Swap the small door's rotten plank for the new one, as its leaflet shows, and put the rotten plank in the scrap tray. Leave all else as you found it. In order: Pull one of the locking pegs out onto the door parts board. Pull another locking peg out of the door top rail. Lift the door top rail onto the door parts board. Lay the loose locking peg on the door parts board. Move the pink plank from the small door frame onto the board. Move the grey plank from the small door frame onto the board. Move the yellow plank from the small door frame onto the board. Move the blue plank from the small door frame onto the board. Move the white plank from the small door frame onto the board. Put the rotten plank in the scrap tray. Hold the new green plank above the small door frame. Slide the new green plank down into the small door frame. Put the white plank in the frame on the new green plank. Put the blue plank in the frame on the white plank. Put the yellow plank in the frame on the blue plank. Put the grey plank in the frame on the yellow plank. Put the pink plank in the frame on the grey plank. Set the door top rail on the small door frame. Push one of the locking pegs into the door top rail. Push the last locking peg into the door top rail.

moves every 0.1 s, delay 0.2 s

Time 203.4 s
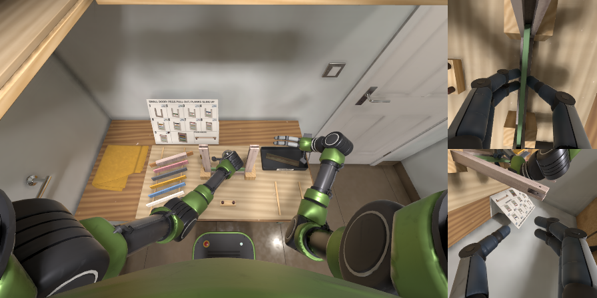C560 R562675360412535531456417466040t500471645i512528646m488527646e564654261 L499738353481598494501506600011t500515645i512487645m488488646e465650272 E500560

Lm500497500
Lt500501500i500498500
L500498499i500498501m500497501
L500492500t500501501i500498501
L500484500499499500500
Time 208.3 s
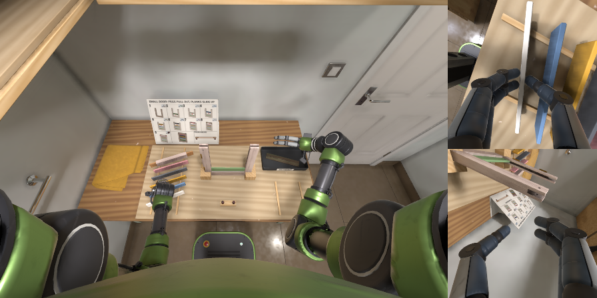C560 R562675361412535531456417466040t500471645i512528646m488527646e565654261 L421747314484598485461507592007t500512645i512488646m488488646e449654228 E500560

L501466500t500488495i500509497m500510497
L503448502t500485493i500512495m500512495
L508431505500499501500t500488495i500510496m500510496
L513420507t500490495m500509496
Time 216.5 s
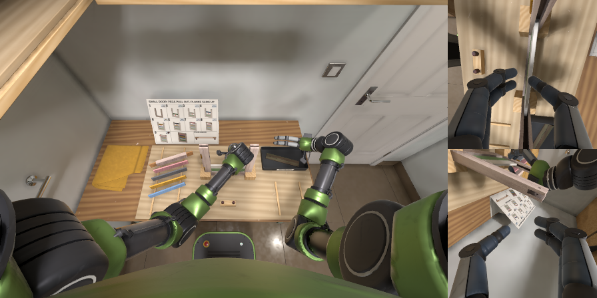C560 R562675360412534531456417466040t500471645i512528646m488527646e564654261 L506715346479598494499506600018t500518645i512483646m488483647e462653263 E500560

L446504461499488500500
L429509475499484500500
L418512485500482500500
L411514490500481500500
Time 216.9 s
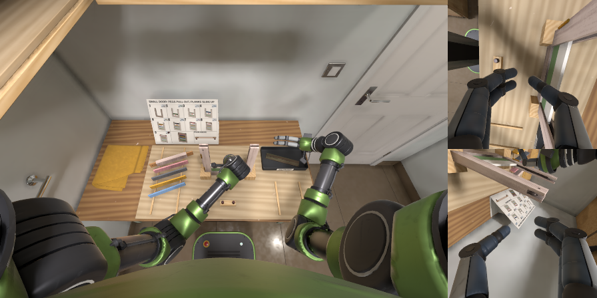C560 R562675361411534531456417466040t500471645i512528646m488527646e564654262 L496714331480598492491507599018t500518645i512483647m488483647e451656251 E500560

L407516492500482500500
L406518492500484501500
L407520493500487501500
L409522495500491501500
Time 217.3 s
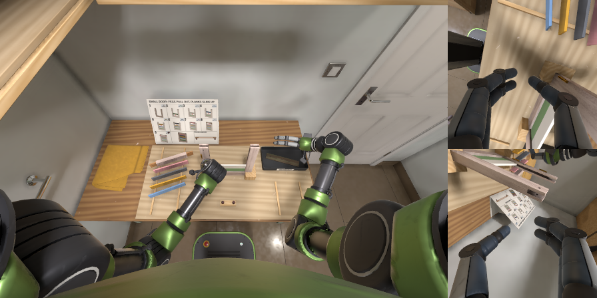C560 R562675360412535531456417466040t500471645i512528646m488527646e564654261 L467719327484598487470508595018t500518645i512483647m488483647e444656240 E500560

L411523498
L412523498
L421525498
L435529497
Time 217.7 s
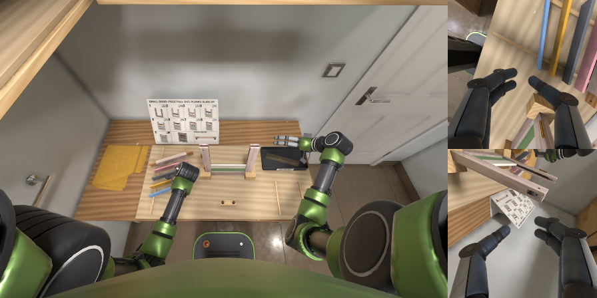C560 R562675361412535531456417466040t500471645i512528646m488527646e565654262 L443725326485598485463508592018t500518645i512483647m488483647e445655234 E500560

L455530498
L473529499
L487522500
L495514500501500501500
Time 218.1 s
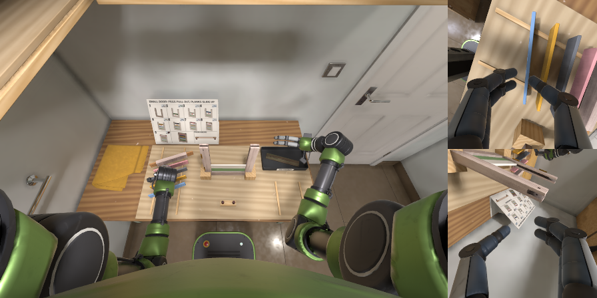C560 R562675361412535531456417466040t500471645i512528646m488527646e565654261 L424734325485598485462508592018t500518645i512483647m488483647e448655234 E500560

hold
hold
hold
hold
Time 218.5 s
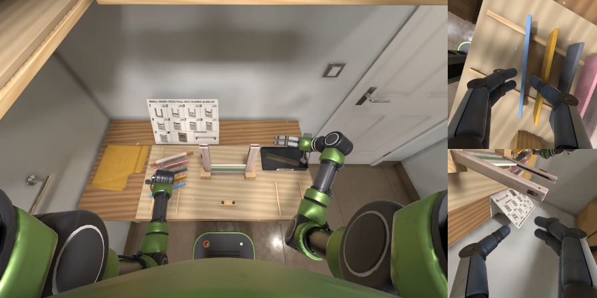C560 R562675361412535531456417466040t500471645i512528646m488527646e565654261 L422739325484598486462507592018t500518645i512483647m488483647e448655235 E500560

hold
hold
L501500499
hold
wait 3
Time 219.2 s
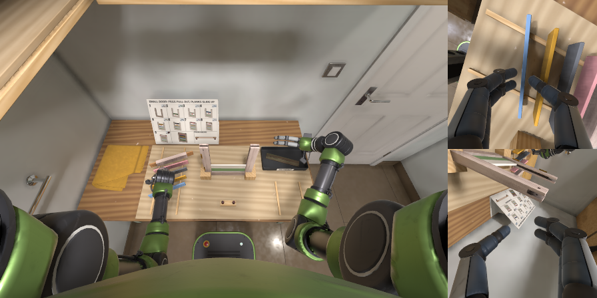C560 R562675361412535531456417466040t500471645i512528646m488527646e565654261 L422739325484598486462507592018t500518645i512483647m488483647e448655235 E500560

L500503500
L499508500
L499517500
L498523500
L499523500
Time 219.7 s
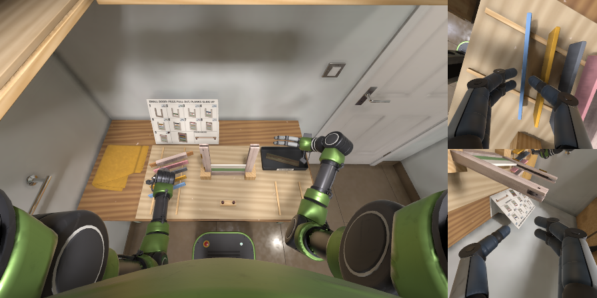C560 R562675361412535531456417466040t500471645i512528646m488527646e564654261 L422741326484598486462507592018t500518645i512483647m488483647e447656236 E500560

L498519500t500497500i500504500m500504500
L499512500t500496500i500505500m500505500
L499507499500499500500t500496500i500505500m500505500
Lt500496500i500504500m500504500
